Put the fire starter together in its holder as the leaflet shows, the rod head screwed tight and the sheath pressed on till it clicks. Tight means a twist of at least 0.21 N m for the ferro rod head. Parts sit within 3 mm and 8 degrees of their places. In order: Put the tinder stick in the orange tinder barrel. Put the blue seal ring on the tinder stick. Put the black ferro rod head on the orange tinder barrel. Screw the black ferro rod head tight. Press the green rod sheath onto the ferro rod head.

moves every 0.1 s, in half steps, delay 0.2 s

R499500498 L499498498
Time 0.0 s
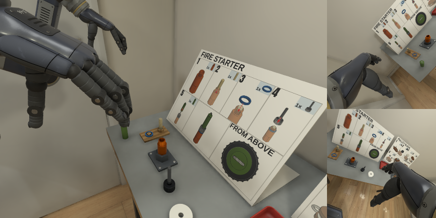C531 R468535304500600500598500520096t515488623i521606624m504606625r487607622l472604602e408548311 L448538413500600500402499480096t515512623i521394624m504394625r487393622l472396602e386554410

hold
Li501500500r500511501l500502501
Li502500500m501500500r500542494l502524507
Li502500500m502500500r502563467l506554496
Lr503550448l507561468
Ll505538455
Ll501511465
Ll500500486
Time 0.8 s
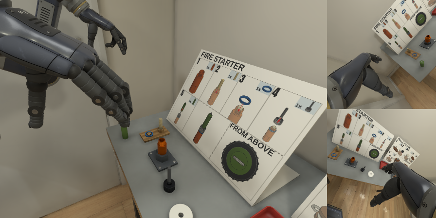C531 R469535304500600500598500520096t515488623i521606624m504606625r487607622l472604602e408548311 L448538413500600500402499480096t515512623i523394624m506394625r490460580l478459586e386554410

Lt500499500i501502501m500501500r500499495l500498494
L499498496t500491501i500512501m500509500
L504500493t500489501i500514501m500512500e494496505
L509502490t500486501i500511500m500512500e492494506
L515504486t500488500i500510499m500512500e497496503
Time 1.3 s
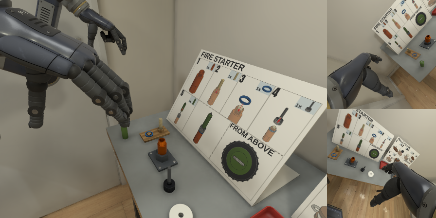C531 R469535304500600500598500520096t515488623i521606624m504606625r487607622l472604602e408548311 L448538412500600500402499480091t515507624i523403626m506399625r490460567l478461560e386554410

L523506480t500487500i500511500m500512500e499494504
L530508477t500487500i500512500m500512500e498490508
L535510475t500488500i500512500m500512500e499486510
L540512472t500490500i500506500m500512500e503486509
L543514469t500497500i500505500m500505500e512490503
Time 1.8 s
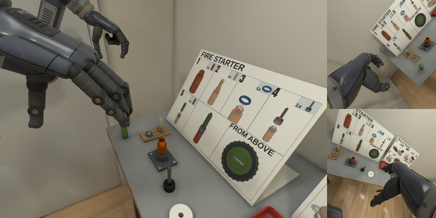C531 R469535303500600500598500520096t515488623i521606624m504606625r487607622l472604602e408548311 L454540408499600500402499480052t515487624i523421625m506419625r490460566l479461560e385551412

L545516467t500498500i500503500m501504500e522496496
L548518464t500501500i501500500m501500500e529502492
L551522463t500491498i500504499m500506498r500500499l500500499
L553526463t500497500i500501500m500501500r500501500l501500500
L553530463t501490498i499506499m500505499r500500499l500500499
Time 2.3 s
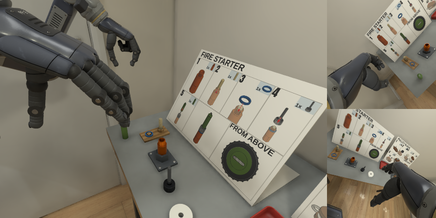C531 R469535303500600500598500520096t515488623i521606624m504606625r487607622l472604602e408548311 L468545399499600500402499480038t515480624i524427625m507428625r490460566l479461560e392549411

L551534463t500501501i500499501m500499501r499500500l500501500
R497498497 L550536465t500503501m500498501r499500500
L548542466m500497501r500500501l500500501
L543550467
L536556471
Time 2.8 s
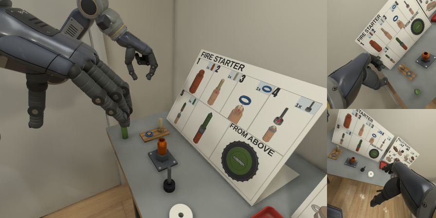C531 R468534303500600500598500520096t515488623i521606624m504606625r487607622l472604602e408548311 L482555390499600500402499480032t515476624i524429626m506429625r490460566l478461559e400552406

L528558477
L522558482
L519558487
L514556489
L509552492
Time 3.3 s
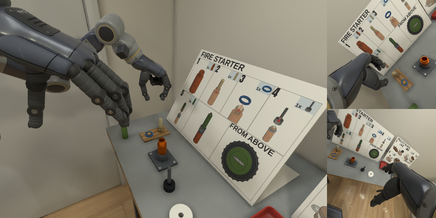C531 R468534303500600500598500520096t515488623i521606624m504606625r487607622l472604602e408548311 L491572384499600500402499480034t515478625i524429626m506429626r490460566l478461560e401559399

L506548493
L504544495
L503538497
L502530499
L501520498
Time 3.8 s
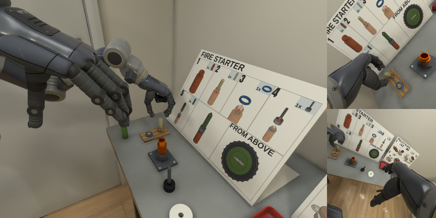C531 R468534303500600500598500520096t515488623i521606624m504606625r487607622l472604602e408548311 L494586382499600500402499480034t515478625i524429626m506429626r490460566l478461560e398564395

L499512498
L498506499
hold
hold
hold
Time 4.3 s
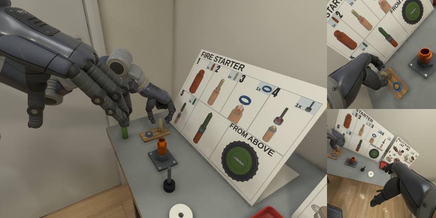C531 R468534303500600500598500520096t515488623i521606624m504606625r487607622l472604602e408548311 L494590383499600500402499480034t515478625i524429626m506429626r490460566l478461560e397566394

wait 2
L497496497
hold
L499496498
hold
L499498498
Lt500493500i500507500m500506500
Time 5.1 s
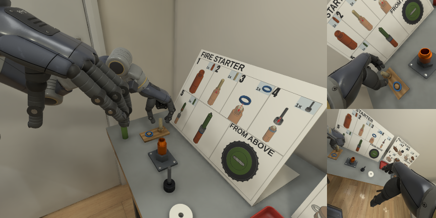C531 R468534303500600500598500520096t515488623i521606624m504606625r487607622l472604602e408548311 L494590382500600500402499480034t515478625i524429626m506429626r490460566l478461560e397566394

hold
Lt500494500i500507500m500506500
Lt500495500i500507500m500506500
Lt500495500i500507500m500506500
Lt500495500i500507500m500506500
Lt500495499i500507499m500506499
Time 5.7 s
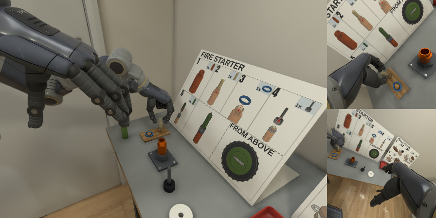C531 R468534303500600500598500520096t515488623i521606624m504606625r487607622l472604602e408548311 L494590382500600500402499480016t515469625i524439626m506437626r490460566l478461560e397566394

Lt500495499i500507499m500506499
Lt500499500m500501500
Lt500495499i499503499m500502499r500500499l501500499
Lt501489497i499503498m499503498r500500497l501500497
Lt501486495i498504498m499505497
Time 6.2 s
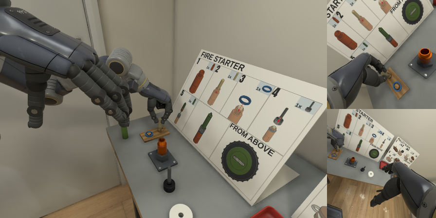C531 R468534303500600500598500520096t515488623i521606624m504606625r487607622l472604602e408548311 L494590382500600500402500480007t515467625i524446626m507443626r490460566l478461560e397566394

Lr500500497l501500497
Li498507498m500506498r500500497l501500497
Lt501489497r500500497
Lr500500497l500500498
Lr500500497l500500498
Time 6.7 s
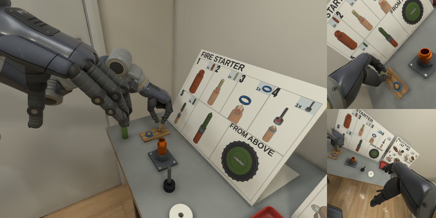C531 R468534303500600500598500520096t515488623i521606624m504606625r487607622l472604602e408548311 L494590382500600500402499480005t515464624i524445626m506443625r490460562l479461555e397566394

hold
L499494498r500499498l500499498
L499486498
L499478498
L499470496r499499498l500499499
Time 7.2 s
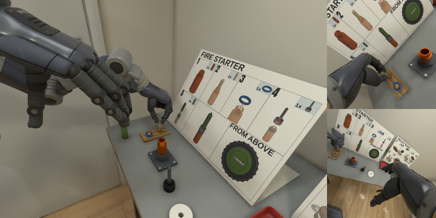C531 R468534303500600500598500520096t515488623i521606624m504606625r487607622l472604602e408548311 L494589382500600500402499480005t515464624i524446626m506443625r490460558l479460553e397565394

L498460493
L498452493e516478515
L498448487r500498499l500499499e520474516
L497446480
L498446470
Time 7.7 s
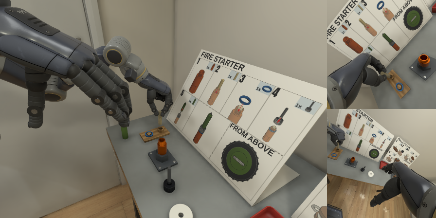C531 R468534303500600500598500520096t515488623i521606624m504606625r487607622l472604602e408548311 L494579382500600500402500480005t515464624i524446626m506443625r490459556l478459551e401561397

L501450463
L502458452
L502468444
L503478440
L505484439
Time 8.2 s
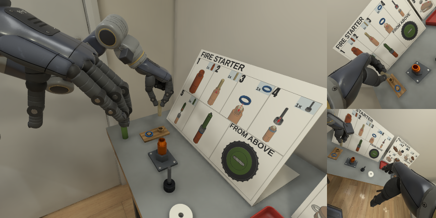C531 R468534303500600500598500520096t515488623i521606624m504606625r487607622l472604602e408548311 L494566372500600500402500480005t515464624i524446626m506443625r490457556l478458551e410555396

L503492440e528488483
L501500442e523492484
L501506448
L500512456
L499516466
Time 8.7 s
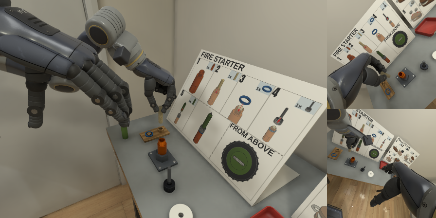C531 R468534303500600500598500520096t515488623i521606624m504606625r487607622l472604602e408548311 L495564356500600500402500480005t515464624i524446626m506443625r490457556l478458551e417553391

L499518477
L498516487
L498510493
L499504498
hold
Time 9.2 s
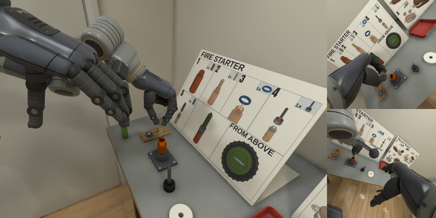C531 R468534303500600500598500520096t515488623i521606624m504606625r487607622l472604602e408548311 L496569349499600500402499480005t515464624i524446626m506443625r490457556l478458551e417555389

hold
hold
L501500498
L501504498
L501510496
L502514499
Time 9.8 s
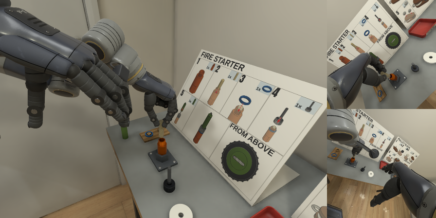C531 R468534303500600500598500520096t515488623i521606624m504606625r487607622l472604602e408548311 L496570349500600500402499480005t515464624i524446626m506443625r490457556l478458551e417556388

L501512498
L498508499
hold
hold
hold
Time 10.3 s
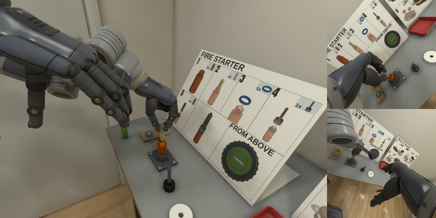C531 R468534303500600500598500520096t515488623i521606624m504606625r487607622l472604602e408548311 L496573350500600500402499480005t515464624i524446626m506443625r490457556l478458551e416557388

L499502498
L499506498
L498512499
L498516499
L498520499
L499520498
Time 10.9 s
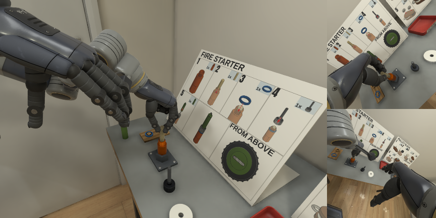C531 R468534303500600500598500520096t515488623i521606624m504606625r487607622l472604602e408548311 L496575350499600500402499480005t515464624i524446626m506443625r490457556l478458551e415559388

L497520497
L497518497
L499512498e497500503
L499506498
L498502499
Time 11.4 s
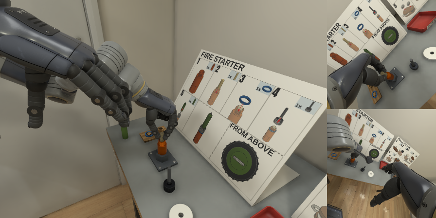C531 R468534303500600500598500520096t515488623i521606624m504606625r487607622l472604602e408548311 L496581349499600500402499480005t515464624i524446626m506443626r490457556l478458551e413561387

hold
hold
hold
Lt501494499i499503499m500503499
Lt501500500i500501500m500501500
Lt500501500i500498500m500498500
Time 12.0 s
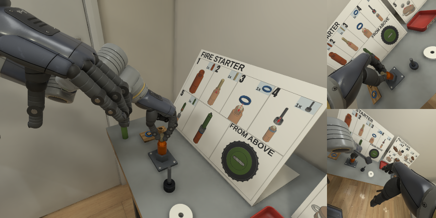C531 R468534303500600500598500520096t515488623i521606624m504606625r487607622l472604602e408548311 L496581350500600500402499480005t515464624i524446626m506443626r490457556l478458551e412561388

Lt500502500i500497500m500497500
Lt500503500i500496500m500496500
Lt500507499i501488500m500492499r500501502l500501501
Lt500509499i500487499m500490499r500503503l501503503
Lt500507500i500491499r500502506l500501504
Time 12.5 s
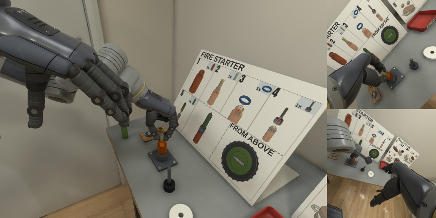C531 R468534303500600500598500520096t515488623i521606624m504606625r487607622l472604602e408548311 L496581350500600500402499480013t515468625i524442626m506439626r490457556l478458551e412561388

Lr500501504l500501503
Ll501501506
Lr500500502
Lr500500502
Lr500500502
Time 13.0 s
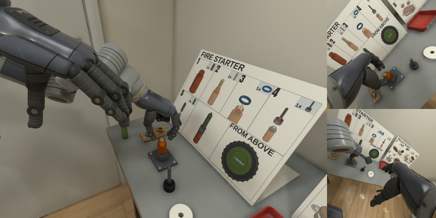C531 R468534303500600500598500520096t515488623i521606624m504606625r487607622l472604602e408548311 L496581350500600500402499480031t515476625i524431625m506430625r490460562l479461557e412561388

Lr500500502
Lr500500502
L499494498t500508499i500491500m500492500r500500502
L498488499500502500500t500517499i500483500m500483500
L496478505500506500500t500518500i500482500m500482500
L491468516500508500500
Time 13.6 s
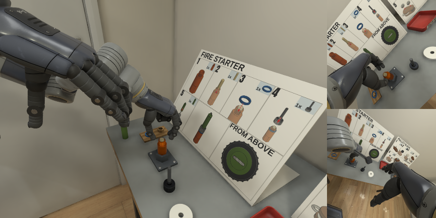C531 R468534303500600500598500520096t515488623i521606624m504606625r487607622l472604602e408548311 L496580350499600500402499481047t515484624i524422625m506422625r490460566l479461559e413560388

L483464528500510500500
L475468541500512500500
L473478550500512500500
L472490559500514500500
L472500560500514500500e454506528
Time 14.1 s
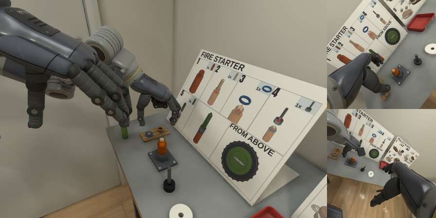C531 R468534303500600500598500520096t515488623i521606624m504606625r487607622l472604602e408548311 L492572359500600500400500491070t515496624i524411625m506411625r490460566l479461559e408559394

L473510557500514500500
L475516549500514500500
L482518541500510500500
L487518530502508501500
L491516518502506501500
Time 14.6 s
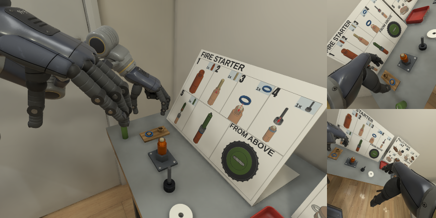C531 R468534304500600500598500520096t515488623i521606624m504606625r487607622l472604602e408548311 L485576374500600499400500503070t515496624i524411625m506411625r490460566l479461559e396563398

L494510507
L498504501
L498500499500500500500
L499498498
hold
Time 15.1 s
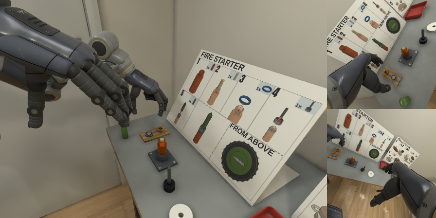C531 R468534303500600500598500520096t515488623i521606624m504606625r487607622l472604602e408548311 L484578377500600500400500506070t515496624i524411625m506411625r490460566l479461559e393564398

Li499499500m500501500
Lt500504500i498495500m499512498
Lt500510500i495489500m498531483
Lt500514499i494487499m499542461
Lt500512498i494490498m501530456
hold
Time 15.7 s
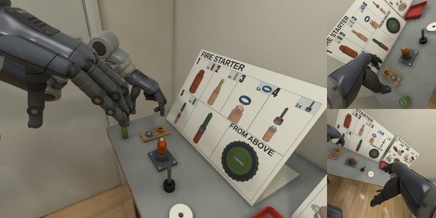C531 R468534303500600500598500520096t515488623i521606624m504606625r487607622l472604602e408548311 L484578377499600500400499506069t515506624i519399625m505444606r490460566l479461559e393564398

Lm501503488
Lt500501500m500501496
Lm500500498
hold
hold
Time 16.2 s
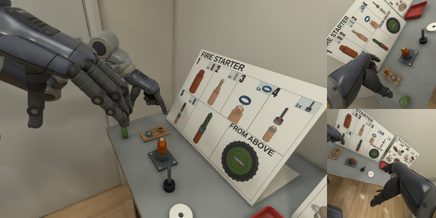C531 R468534303500600500598500520096t515488623i521606624m504606625r487607622l472604602e408548311 L484578377500600500400500506072t515513623i516395624m506456575r490460566l479461559e393564398

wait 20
L499500498t500496501i499509502
L497504497t500488502i499518498
L497510497i500517496
L498514499t500489499i500513488
L498518499t500491494i501511485
L497520497t500490490i501510489
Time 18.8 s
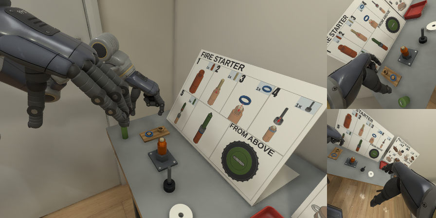C531 R468534303500600500598500520096t515488623i521606624m504606625r487607622l472604602e408548311 L484580377500600500400500506049t515500625i515416619m506456575r490460566l479461559e392565397

L497522497t501488484i501503495
L499526498t501488487i501502499
L499528498t500497499i501503499m500500499e489506495
L498526499t499500504i501506498m500500497r500500498l500499499
L498524499t500498498i500501500m500501500r500500501l500500501
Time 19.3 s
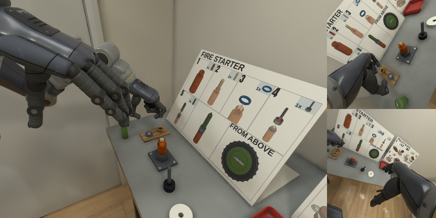C531 R468534303500600500598500520096t515488623i521606624m504606625r487607622l472604602e408548311 L484587377499600500400499506027t516483609i517425608m506456574r490460566l479461559e389568395

L498524499t500498495m500500501r500500501l500500501
L498522499t500499495
L498522499t500499498
L499518498
L499514498
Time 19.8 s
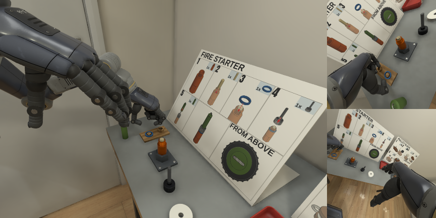C531 R468534303500600500598500520096t515488623i521606624m504606625r487607622l472604602e408548311 L484594377499600500400499506025t516482607i517426608m506456574r490460566l479461560e386570393

L499510498
L498506499
hold
hold
L499498498
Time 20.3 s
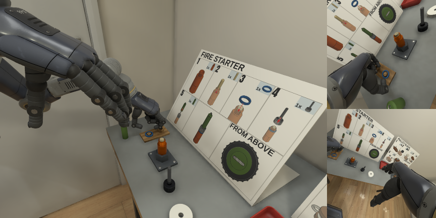C531 R468534303500600500598500520096t515488623i521606624m504606625r487607622l472604602e408548311 L484597377499600500400499506024t516481606i517426608m506456574r490460566l479461560e385571391

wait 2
L499500498
L501504498
L501510498
L501514498
L500516500
L498516499
L499516498
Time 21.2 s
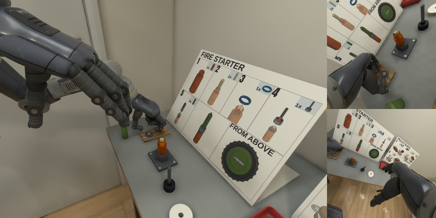C531 R468534303500600500598500520096t515488623i521606624m504606625r487607622l472604602e408548311 L484600378499600500400499506024t516481606i517426608m506456574r490460566l479461560e385572390

L499514498
L499510498
L498506499
hold
L499500498
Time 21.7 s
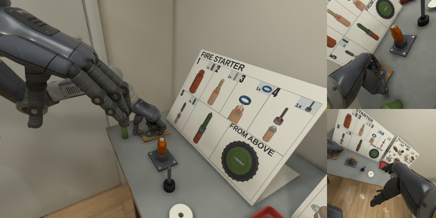C531 R468534303500600500598500520096t515488623i521606624m504606625r487607622l472604602e408548311 L484604378499600500400500506024t516481606i517426608m506456574r490460566l479461560e384573389

hold
L499500498i499499500
Lt501497500i500504500
Lt501496500
Li501505501
Lt500496500i500504501
Li500504501
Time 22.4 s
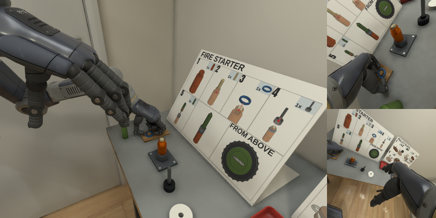C531 R468534303500600500598500520096t515488623i521606624m504606625r487607622l472604602e408548311 L484604378500600500400500506019t517477606i517430607m506456574r490460566l479461560e384573389

Lt500497500i500505500
Lt501497500i501505500
Lt500501499i500501499
Lt500499499i500503499m500500498r500500498l500500498
Lt500498499m500500497r500500497l501500497
Lt500496499i500504499m500500497r500500497
Lm500500497r500500497l501499497
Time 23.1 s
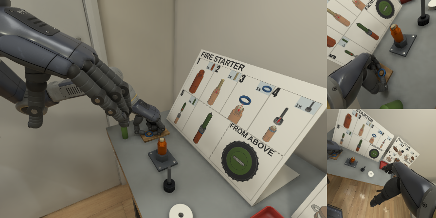C531 R468534303500600500598500520096t515488623i521606624m504606625r487607622l472604602e408548311 L484604378500600500400500506014t517475606i517434607m506456573r490460565l479461559e384573389

Li501504499m500500497r500500497
Lm500500497r500500497l500500498
Lm500500497r500500497l500500498
hold
L499496498m500500497r500499498l500499498
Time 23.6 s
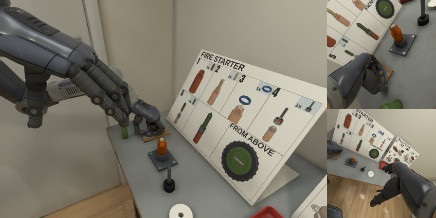C531 R468534303500600500598500520096t515488623i521606624m504606625r487607622l472604602e408548311 L484604378500600500400500506013t517473606i518434608m506456568r490460561l479460555e384573389

L499490498
L501482498
L500478500i500505498m500499499r499499499l500499499
L498478499
L499480498
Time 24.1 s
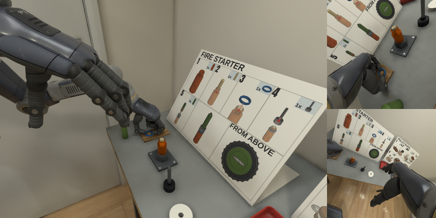C531 R468534303500600500598500520096t515488623i521606624m504606625r487607622l472604602e408548311 L484602378499600500400499506013t517473606i518434608m506456565r490459558l479459553e385572390

L499480498e506490514
L499482498
L498488499
hold
hold
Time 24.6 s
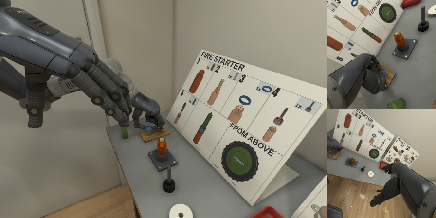C531 R468534303500600500598500520096t515488623i521606624m504606625r487607622l472604602e408548311 L484597378500600500400500506014t517473607i517434608m506455564r490458558l478459552e386571392

hold
L501494498
L501490498
L500482494
L500472492
L501464488
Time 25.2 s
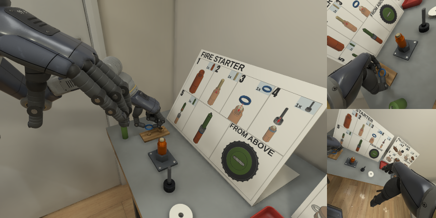C531 R468534303500600500598500520096t515488623i521606624m504606625r487607622l472604602e408548311 L485596378499600500400499506014t517473607i517434608m506455564r490458558l478459552e387570393

L505462483
L509462476
L512464466
L514468458
L516472455
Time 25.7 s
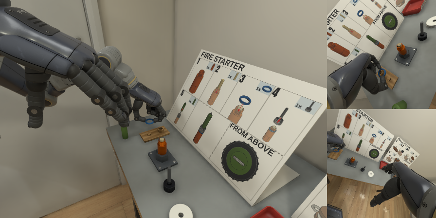C531 R468534303500600500598500520096t515488623i521606624m504606625r487607622l472604602e408548311 L486586373500600500400500506014t517473607i517434608m506455564r490458558l478459552e393566395

L519476451
L519482449e538482497
L521488450e537482494
L521496450e535488487
L517502455e529494486
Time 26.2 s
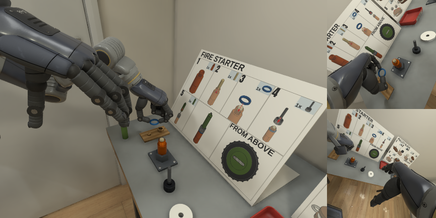C531 R468534303500600500598500520096t515488623i521606624m504606625r487607622l472604602e408548311 L492580361499600500400499506014t517473607i517434608m506455564r490458558l478459552e404562394

L513510462
L510516472
L506520479
L501516488
L499510496
